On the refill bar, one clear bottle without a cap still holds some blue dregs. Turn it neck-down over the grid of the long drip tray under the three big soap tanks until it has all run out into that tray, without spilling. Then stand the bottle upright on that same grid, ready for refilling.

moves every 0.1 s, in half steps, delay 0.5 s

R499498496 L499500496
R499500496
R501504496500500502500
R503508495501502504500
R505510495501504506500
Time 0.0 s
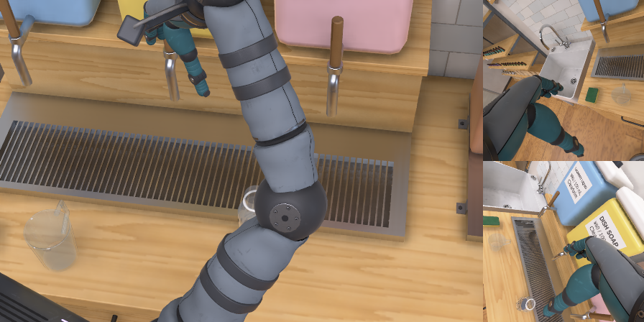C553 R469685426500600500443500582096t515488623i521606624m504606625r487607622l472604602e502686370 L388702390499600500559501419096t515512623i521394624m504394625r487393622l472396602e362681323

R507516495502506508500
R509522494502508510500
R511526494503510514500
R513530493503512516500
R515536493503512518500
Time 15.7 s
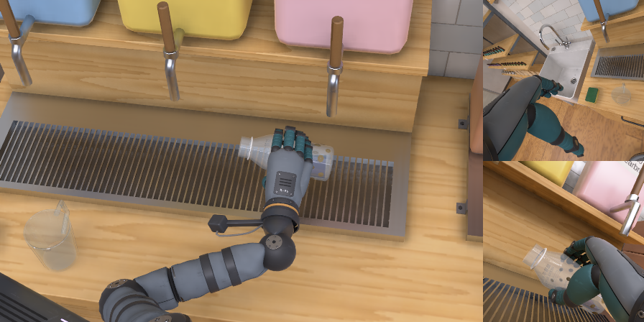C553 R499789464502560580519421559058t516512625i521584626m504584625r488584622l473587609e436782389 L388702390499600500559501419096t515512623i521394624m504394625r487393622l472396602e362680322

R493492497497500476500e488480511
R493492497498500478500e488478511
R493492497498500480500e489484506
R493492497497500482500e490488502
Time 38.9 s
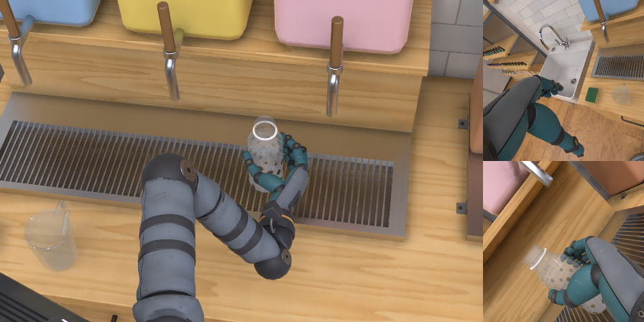C553 R492785465450500586586501550058t516512625i521584625m504584625r488584622l473587609e459735414 L388702390499600500559501419096t515512623i521394624m504394625r487393622l472396602e362681322

R499502496e485516499
R500504498e494512499
Re489516498
R501500496
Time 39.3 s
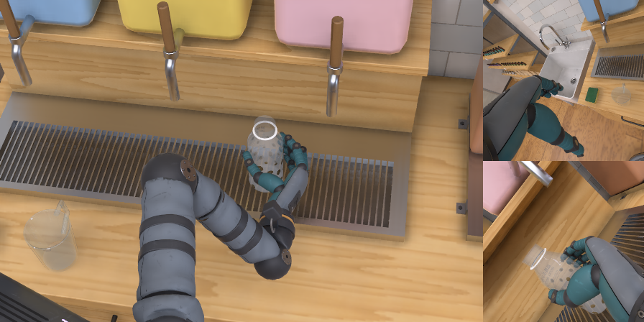C553 R492785465450500586586501550058t516512625i521584625m504584625r488584622l473587609e459735414 L388702390499600500559501419096t515512623i521394624m504394625r487393622l472396602e362681322

R499502496e491516498
R499504496e485518497
Re487518496
R500500498
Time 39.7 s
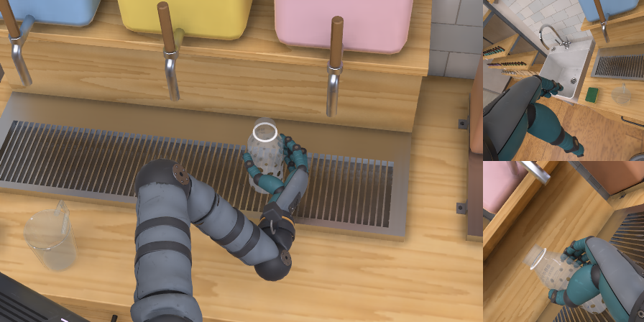C553 R492786465450500586586501550058t516512625i521584625m504584625r488584622l473587609e456738414 L388702390499600500559501419096t515512623i521394624m504394625r487393622l472396602e362681322

R500502498e487514496
Re487514496
R500498498e500500500
Re504494501
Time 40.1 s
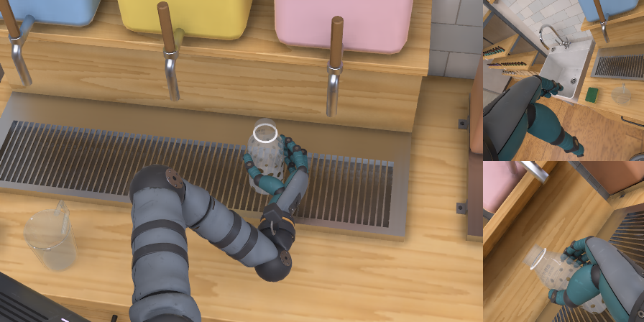C553 R492787465450500586586501550058t516512625i521584625m504584625r488584622l473587609e453742413 L388702390499600500559501419096t515512623i521394624m504394625r487393622l472396602e362680322

hold
hold
hold
hold
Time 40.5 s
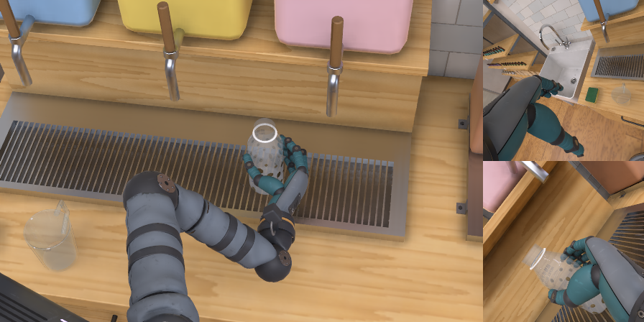C553 R492787466450500586586501550058t516512625i521584625m504584625r488584622l473587609e451744413 L388702390499600500559501419096t515512623i521394624m504394625r487393622l472396602e362680322

hold
hold
hold
hold
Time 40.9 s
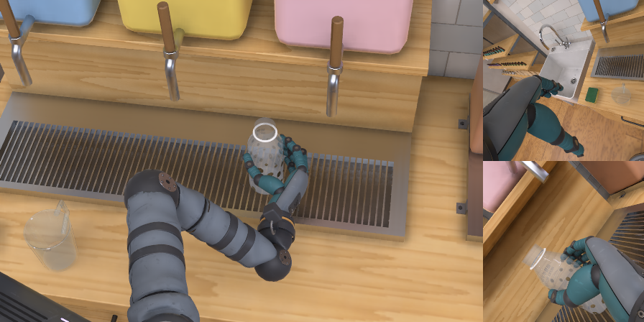C553 R492787466450500586586501550058t516512625i521584625m504584625r488584622l473587609e452743413 L388702390499600500559501419096t515512623i521394624m504394625r487393622l472396602e362680322

hold
R499498496t500514499i500492500m500496500r500498500
Rt500505500i500497500m500499500r500499500
Rt500499500i500501500m500501500r500501500
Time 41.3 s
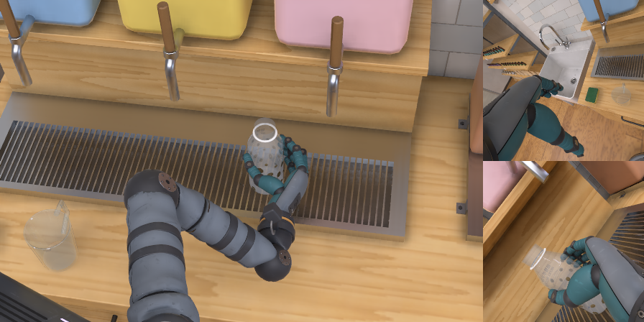C553 R492787466450500586586501550058t516512625i521584625m504584625r488584622l473587609e452743413 L388702390499600500559501419096t515512623i521394624m504394625r487393622l472396602e362680322

Rt500499500i500501500m500501500r500502500l500502500
Rt500499500i500502500m500502500r500502500l500503500
Rt500499500i500502500m500503500r500503500l500503499
Rt500494500i500506500m500505500r500506500l500504498
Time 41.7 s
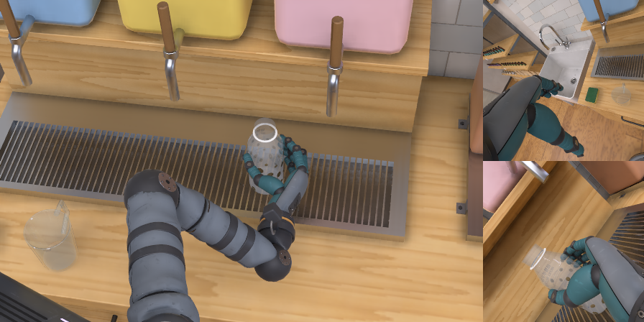C553 R492787466450501587587501550058t516511625i521584625m504584625r488584622l473587609e452743413 L388702390499600500559501419096t515512623i521394624m504394625r487393622l472396602e362680322

Rt499488500i500510500m500510500r500510500l499510496
Rt499485500i500514500m500514500r500513500l500511496
Rt499485498i500511500m500515500r500514500l499513494
Ri500508499r500511499l499509495
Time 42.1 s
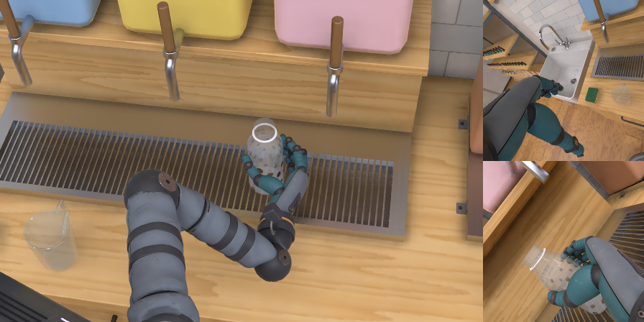C553 R492787466450500586586501550062t516509625i521586625m504586625r488586622l473589609e451743413 L388702390499600500559501419096t515512623i521394624m504394625r487393622l472396602e362680322

Ri500504499l499506497
hold
hold
hold
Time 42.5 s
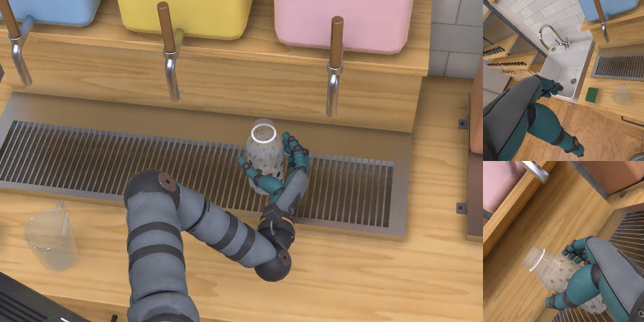C553 R492787466450500586586501550085t515497625i521597626m504596626r488596622l473595607e451743413 L388702390499600500559501419096t515512623i521394624m504394625r487393622l472396602e362680322

hold
hold
hold
hold
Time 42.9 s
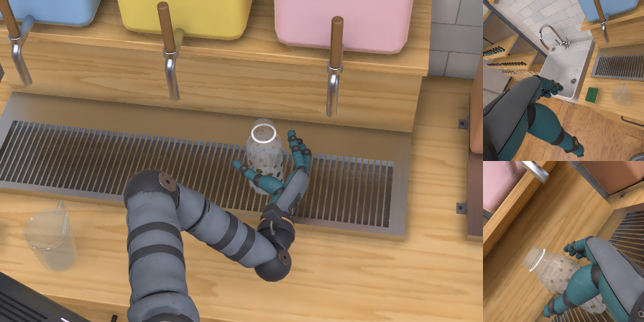C553 R492787466450500586586501550096t515488623i521605624m504606626r488607621l472605602e451743413 L388702390499600500559501419096t515512623i521394624m504394625r487393622l472396602e362680322

hold
hold
hold
R502498491
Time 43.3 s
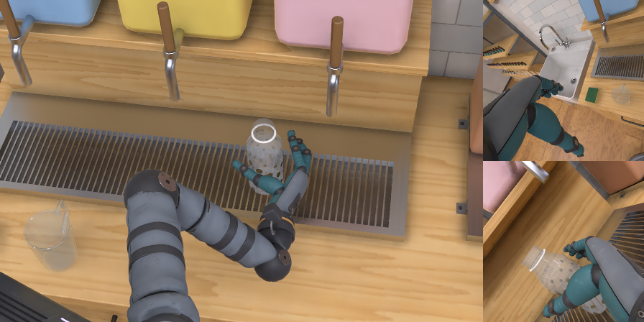C553 R492787466450500586586501550096t515488623i521605625m504606626r488607621l472605602e451743413 L388702390499600500559501419096t515512623i521394624m504394625r487393622l472396602e362680322

R505498485e493514497
R512496475e491522496
R516496466e491530494
R520494457e493532493
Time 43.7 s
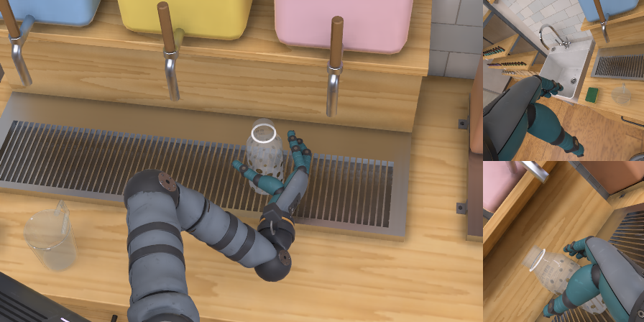C553 R492787466450500586586501550096t515488623i521605625m504606626r488607621l472605602e451743413 L388702390499600500559501419096t515512623i521394624m504394625r487393622l472396602e362680322

R523490451e497534493
R523488451e496536491
R519486451e498534490
R517484452e500534490
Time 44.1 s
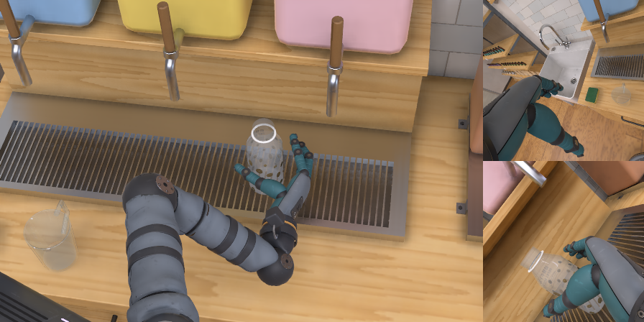C553 R494787462450501587587501550096t515488623i521605625m504606626r488607621l472605602e450747412 L388702390499600500559501419096t515512623i521394624m504394625r487393622l472396602e362680322

R516484454e500532490
R514482457e500532488
R512480457e502532487
R510480459e502532487
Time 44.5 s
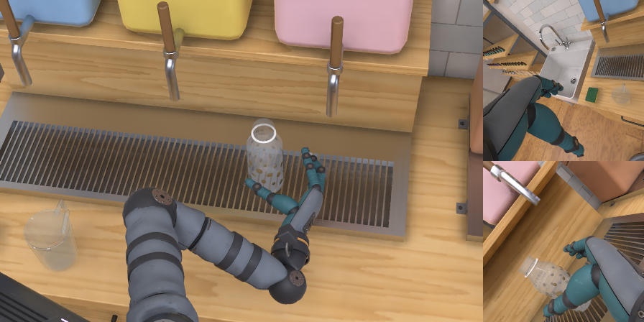C553 R499785453450501587587501550096t515488623i521605625m504606626r488607621l472605602e450753411 L388702390499600500559501419096t515512623i521394624m504394625r487393622l472396602e362680322

R509480462e501532485
R506480466e499528484
R503482471e497526484
R500488480e495522487
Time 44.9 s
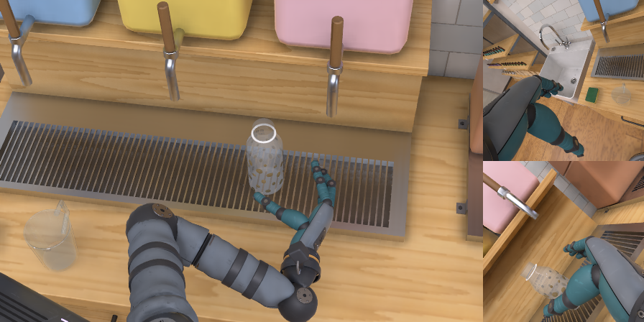C553 R502782444450501587587501550096t515488623i521605625m504606626r488607621l472605602e450761408 L388702390499600500559501419096t515512623i521394624m504394625r487393622l472396602e362680322

R500492488e496514491
R501494494e497506496
hold
hold
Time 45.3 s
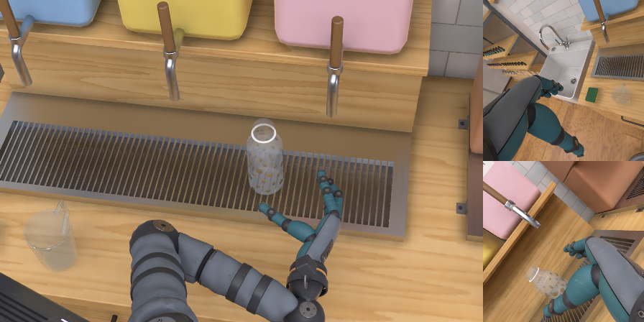C553 R504777435450501587587501550096t515488623i521605625m504606626r488607621l472605602e450769404 L388702390499600500559501419096t515512623i521394624m504394625r487393622l472396602e362680322

hold
hold
hold
hold
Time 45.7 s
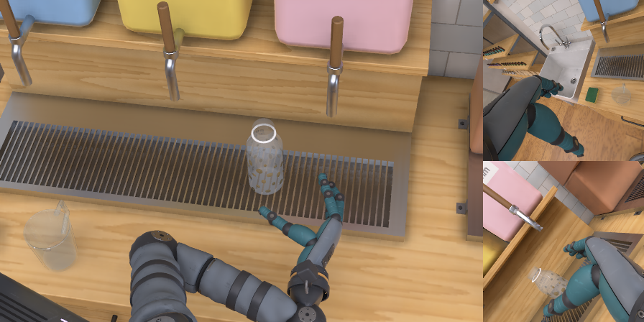C553 R504776433450501586586501550096t515488623i521605625m504606626r488607621l472605602e450771403 L388702390499600500559501419096t515512623i521394624m504394625r487393622l472396602e362680323

hold
hold
hold
hold
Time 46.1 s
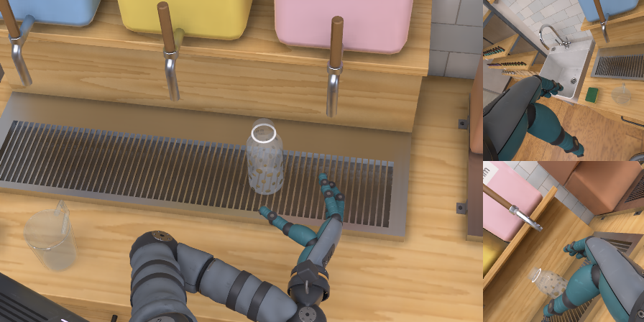C553 R504776433450500586586501550096t515488623i521605625m504606626r488607621l472605602e450771403 L388702390499600500559501419096t515512623i521394624m504394625r487393622l472396602e362680323

hold
hold
hold
hold
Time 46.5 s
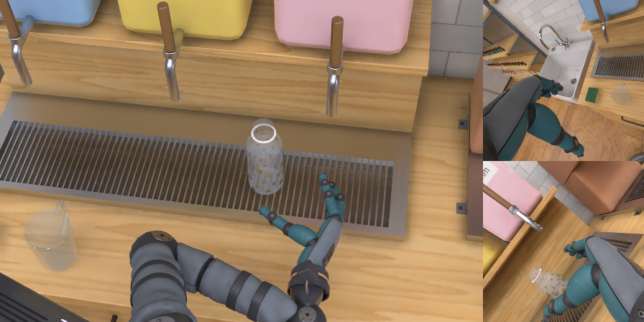C553 R504776433450500586586501550096t515488623i521605625m504606626r488607621l472605602e450771403 L388702390499600500559501419096t515512623i521394624m504394625r487393622l472396602e362680323

hold
hold
hold
hold
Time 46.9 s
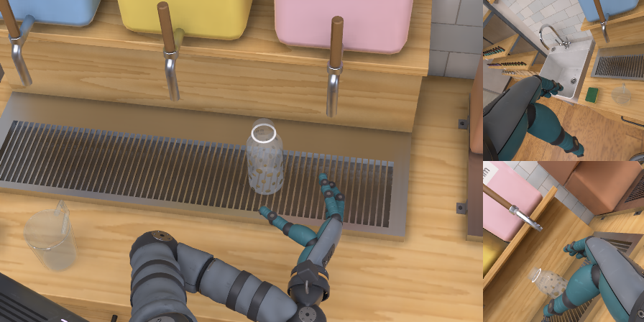C553 R504776433450500586586501550096t515488623i521605625m504606626r488607621l472605602e450771403 L388702390499600500559501419096t515512623i521394624m504394625r487393622l472396602e362680323

hold
hold
hold
hold
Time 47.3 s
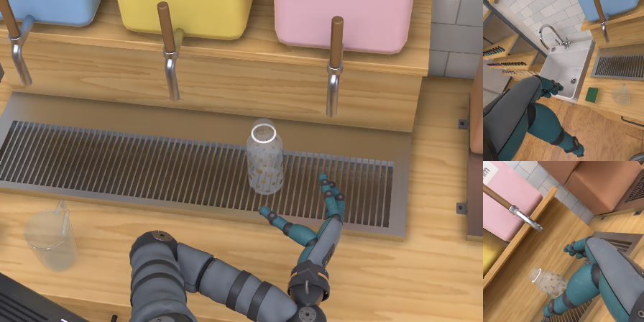C553 R504776433450500586586501550096t515488623i521605625m504606626r488607621l472605602e450771403 L388702390499600500559501419096t515512623i521394624m504394625r487393622l472396602e362680323

hold
hold
hold
hold
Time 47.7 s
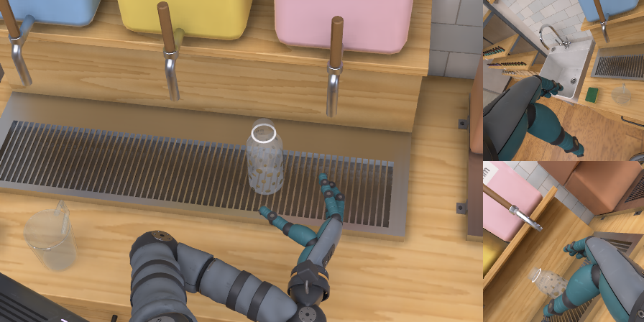C553 R504776433450500586586501550096t515488623i521605625m504606626r488607621l472605602e450771403 L388702390499600500559501419096t515512623i521394624m504394625r487393622l472396602e362680323

hold
hold
hold
hold
